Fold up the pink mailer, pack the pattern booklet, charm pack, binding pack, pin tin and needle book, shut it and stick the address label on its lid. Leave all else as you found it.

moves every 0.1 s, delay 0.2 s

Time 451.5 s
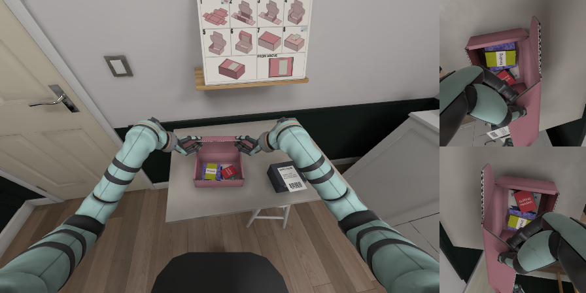C548 R516601345420508559501599487000t515532604i518543605m504539603e590605274 L481600347578509561501401513000t514468604i518456605m503460602e410607272 E500542

R500507498517498500500e515502484 L500507498518502500500t500471484i498520489m501504498e454476495
R500507499518499500500i498482490m498490494e538479497 L499508498518502500500e442457504
R500507499519498500500e542470502 L498509498518502499500e458463503
R501507499519498501500e529477500 L499509498518502499500e478479499
R502507500518499501500e514490497 L499509499519502500500e491494495
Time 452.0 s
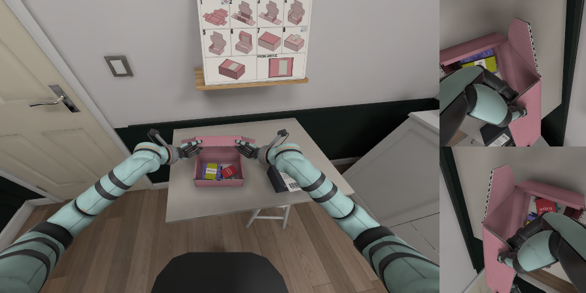C548 R517606345418489556501598521000t516532604i518542605m505540603e597608264 L481604347581488558501402479000t514468604i517457605m503460603e396603266 E500542

R502507500518499500500e505500494 L499508500519501500500e499505492
R501507501519500500500e499506492 L499508501519500500500e504512490
R501507502519500501500e494511491 L499509501519500500500e508516489
R501506502518500501500e490515489 L500509501519500500500e512519488
R501504501512500500500t499529485i498481490m500491495e491511492 L500506500512500500500
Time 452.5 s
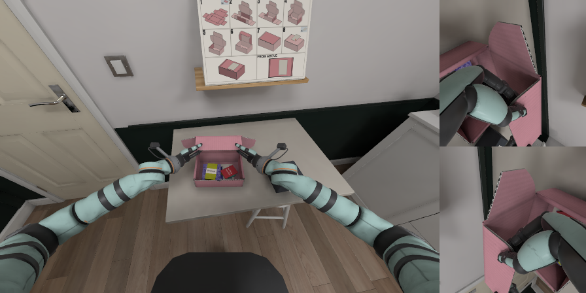C548 R517609346417472548501586551000t515532604i517542605m505540603e604603262 L481607347582471550500414449000t514468604i517457605m503460603e391600263 E500542

Re495505497 L500503499505500500500
Lt499471483m501503498
Rm501493496
hold
R500498499
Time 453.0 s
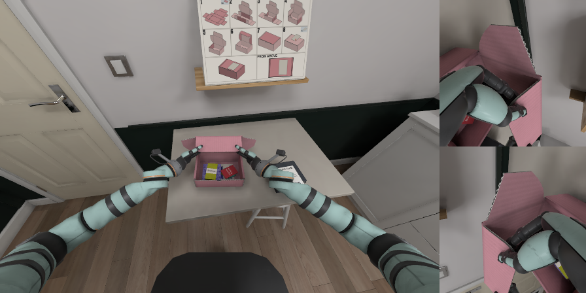C548 R517612347416464542501575566000t515532604i518543605m503539603e601607259 L481609347582462543500425434000t514468604i517457605m504459603e395605259 E500542

hold
R500497500
hold
Rt498529484i497482490 Lt498471484m500503499
hold
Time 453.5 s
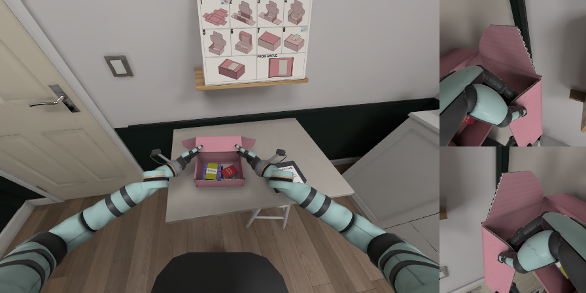C548 R517611347416464542500576566000t515532604i518543605m503539603e601607259 L481609347582462543500425434000t514467604i517457605m504459603e395606259 E500542

hold
R499495498492500501500t498518492i498489495m501496498e509486511 L500497498492500500500t498481492i499512494m500502499e491485511
R499492497484500501500t500503499i500498499m500499499e517470523 L500494497483500500500t500497499i500502499m500501500
R499491496482500500500t500499500i501501500m500501500e519461528 L500492497481500500500t500501500i501499500m500499500e481459527
R499491496481500499500t500499500i501501500m500501500e517457529 L500492497481500500500t500501500i502498501m500498500e483453530
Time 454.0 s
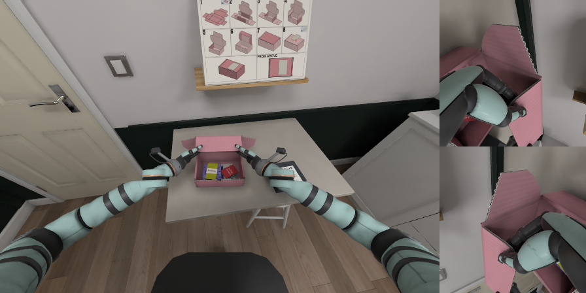C548 R517611347417467545500581559000t515532604i517543605m503540604e603605261 L481609347582466547500419441000t513468604i515457604m504459603e393603261 E500542

R499491497481500500500t499499500i500502500m500502500e512458527 L499492498481500501500t500501499i501497500m500497500
R499491497481500500500t499498500i500502500m500503500e508460524 L499492498481500501500t500501499i500497500m500497500
R500491497481499499500t499493500i500509500m499511501e506461522 L499492497481501501500t499505499i500491500m500491501
R500491498481499499500t498487500i500516499m500516501e503461521 L500491497481501501500t499511500i500487501m500485502
R499491499481500500500t498490500i500513500m500514501 L500490499481500501500t498511500
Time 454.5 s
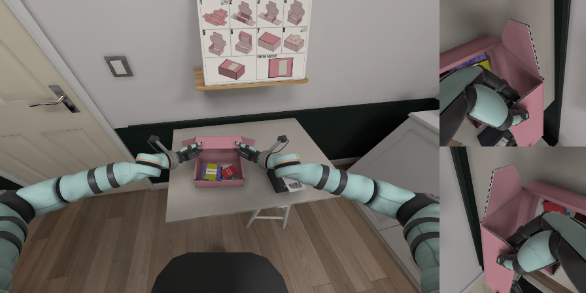C548 R517607345417485554500596527003t515528604i518546605m503543603e611584274 L481606347581485556500404474006t514473604i517453605m504456603e385581274 E500542

R499490500481501500500t499495500i500507500m501509501 L501489500481499501500t498509500i500493500m500492501
R500490500481501499500t499500500 L501490500481499501500
R501490500481501499500 L501490500481499501500t500498500m500498500
R500490500481502499500e493482511 L501490501481498501500t500496500e508481510
R500490500481502499500 L501490501482498501500
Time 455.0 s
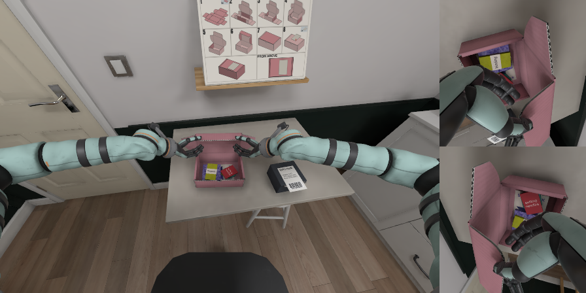C548 R517603345418505557500600491029t513518604i518560605m503559605e611565283 L480603347580507559501400510033t512486604i517441605m504441605e386559283 E500542

R501489498481501500500 L498489498482499500500t500497500
R505488496481501500500 L493488495481499500500
R512486492481502499500 L487486492481499501500
R519485489481502499500 L482485489481498502500
R522487489482502499500 L480487490481498502500
